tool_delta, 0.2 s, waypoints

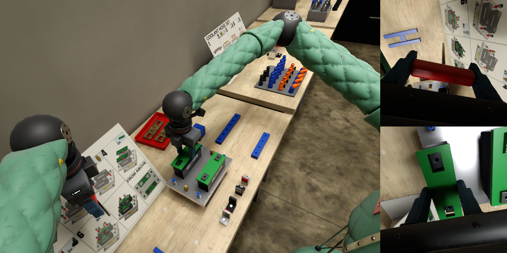R -77 589 477, -1 100 0, 83 1 -56, 43. L -285 459 256, 0 100 1, -53 -1 85, 83. Base. Camera 738, -7 70 72, 99 11 0

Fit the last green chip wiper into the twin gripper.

R500500495500500500490 L500500499500500500477 B500500500
